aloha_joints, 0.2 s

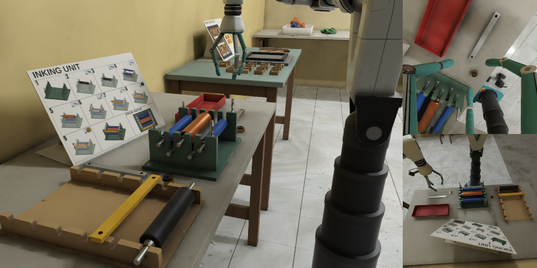R joints 65 83 -59 111 -92 95 31, 404 -399 197, 1 0 -100, -100 7 -1, 73, tips 0 -43 199, 37 21 199, -37 22 200. Torso joints 371. Camera 179 836 457, 24 -90 -37, -97 -26 0
[1.133, 1.457, -1.037, 1.939, -1.606, 1.651, 0.535, 0.42, 0.000, -0.043, 0.199, 0.037, 0.021, 0.199, -0.037, 0.022, 0.200, 0.371]

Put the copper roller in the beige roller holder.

[1.165, 1.332, -1.017, 1.987, -1.621, 1.729, 0.692, 0.42, 0.000, -0.043, 0.199, 0.037, 0.021, 0.199, -0.037, 0.021, 0.199, 0.371]
